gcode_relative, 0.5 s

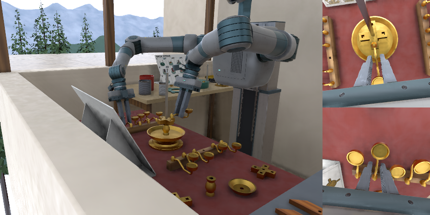R 598 -248 45, 0 34 -94, -100 0 1, 22. L 464 3 129, 32 0 -95, 0 -100 0, 22. Base. Camera 1183 852 463, -57 -78 -26, -81 59 1

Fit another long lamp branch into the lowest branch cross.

T1 G91 G1 X-0.7 Y0.2 Z-1.5 A0.0 B0.2 C0.0 S0.3
T2 G91 G1 X4.6 Y25.2 Z43.0 A0.0 B0.3 C-9.2 S22.2
